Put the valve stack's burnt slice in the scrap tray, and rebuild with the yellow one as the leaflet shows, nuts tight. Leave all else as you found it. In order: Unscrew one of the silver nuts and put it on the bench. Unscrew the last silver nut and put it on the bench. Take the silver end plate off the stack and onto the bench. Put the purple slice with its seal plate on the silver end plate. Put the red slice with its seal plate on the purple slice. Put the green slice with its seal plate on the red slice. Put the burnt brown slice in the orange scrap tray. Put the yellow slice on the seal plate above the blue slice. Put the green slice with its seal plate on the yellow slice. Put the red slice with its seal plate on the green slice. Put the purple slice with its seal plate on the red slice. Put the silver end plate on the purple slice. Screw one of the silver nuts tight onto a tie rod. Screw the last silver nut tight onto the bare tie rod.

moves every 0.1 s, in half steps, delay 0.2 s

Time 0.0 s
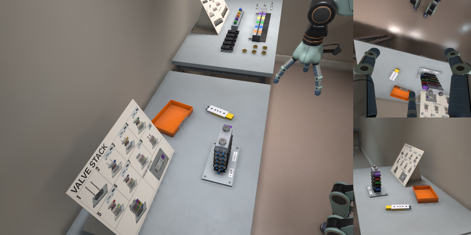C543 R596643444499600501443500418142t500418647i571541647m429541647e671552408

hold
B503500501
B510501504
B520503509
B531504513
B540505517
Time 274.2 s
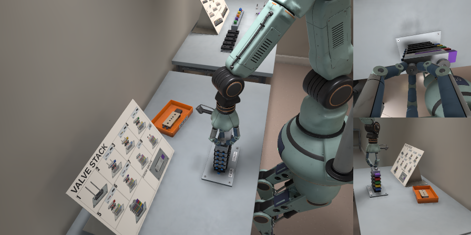C543 R523676404500600500585500553021t500481646i517510646m485509646e581552423

R500500500500436500500t500499500i501500500m499501500
R500500500498402499500t500497500i503501500m498502500
R500500500498386499500t500495500i504502500m496503500
R498500499498380499500t500496500
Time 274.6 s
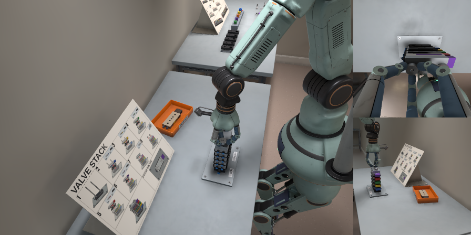C543 R523676404500600500554500584026t500479647i518512646m483509647e581552424

R500500500500382500500t500498500i502500500m497502500
R500500500500382500500i501500500m497502500
R500500500498382499500i501500500m498501500
R500500500498382499500
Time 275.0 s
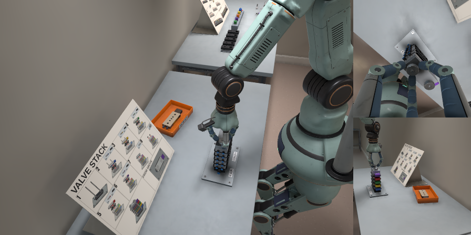C543 R523676404500600500468500595033t500475647i521512646m480512647e581552423

R500500500498382499500
R500500500498382499500t500499500
R500500500498382499500
R500500500498382499500
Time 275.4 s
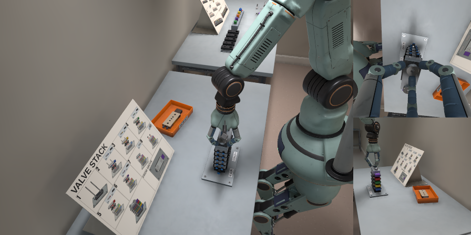C543 R523676404500600500411500545034t500475647i522512646m478513647e580552423

R500500500500384500500
R500500500499380502500
R500500500498380499500
R500500500498380499500
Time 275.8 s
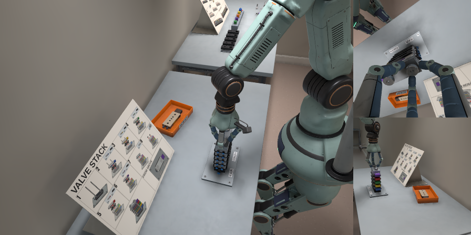C543 R523676404500600500408500460035t500474647i522512646m478513647e581551423

R500500500498382499500
R500500500500382500500
R500500500500382500500
R500500500498382499500
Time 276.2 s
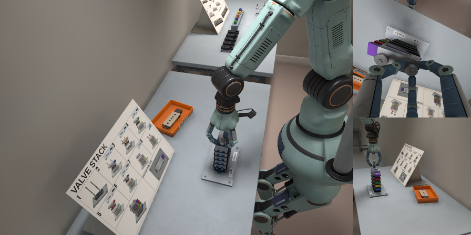C543 R523676404500600500474500404035t500474647i522512646m478513647e580552423

R500500500498382499500
R500500500499380502500
R500500500499380502500
R500500500498382499500
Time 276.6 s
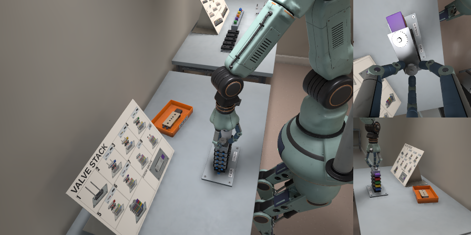C543 R523676404501600500558500419035t500474647i522512646m478513647e581552423

R500500500498384499500
R500500500500390500500
R500500500500428500500
hold
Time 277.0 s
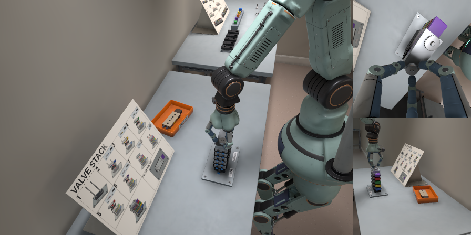C543 R523676404500600500600500492035t500474647i522512646m478513647e580552423

hold
hold
R502500501500502500500t500505500i496498500m504497500
R502500501500504500500
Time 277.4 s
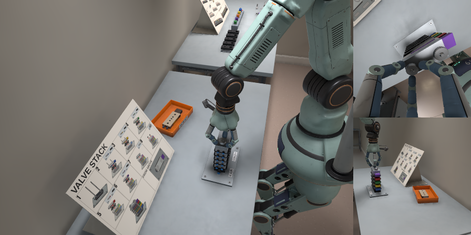C543 R523676404500600500599500514035t500474647i522512646m478513647e580552423

R500500500500510500500t500505500i496498500m505497500
R500500500500514500500t500501500i496498500m505498500
R500500500500524500500i496498500m505498500
R500500500500538500500t500502499i499500499m501499499
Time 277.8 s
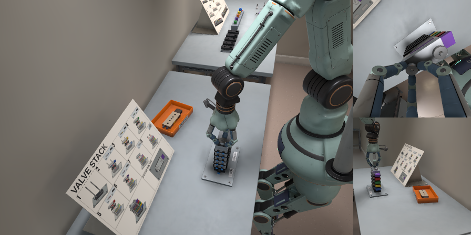C543 R523676404500600500600500507025t500478647i518510647m483510647e580552423

R500500500500562500500t500508497i493496497m507495496
R500500500502584501500t500513495i487493493m513491492
R500500500502602501500t500516493i483490490m517488489
R500500500502612501500i484491491
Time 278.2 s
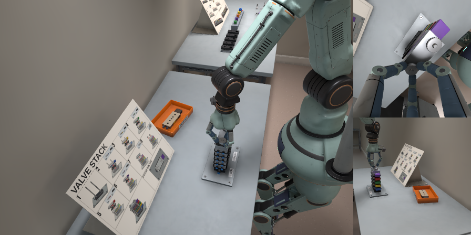C543 R523676404500600500593500464023t500480647i516509646m485510647e581552423

R500500500500618500500
R500500500500620500500m516487490
R499498502500620500500
R501498503503616499500
